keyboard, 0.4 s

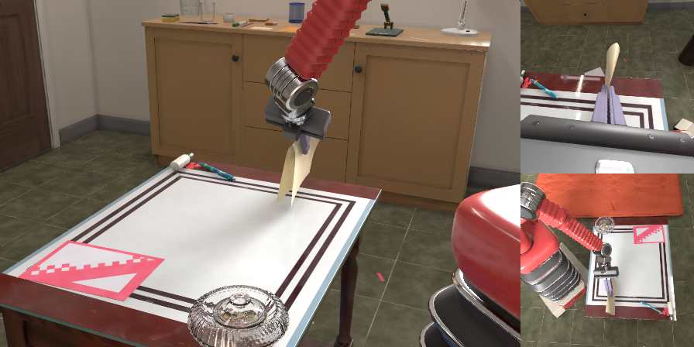R 103 435 1260, 15 70 70, 91 17 -37, 2. Camera 1195, 0 37 93, 100 -1 0

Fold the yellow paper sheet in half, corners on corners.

> a71 f2 s35 i4 j8 z3
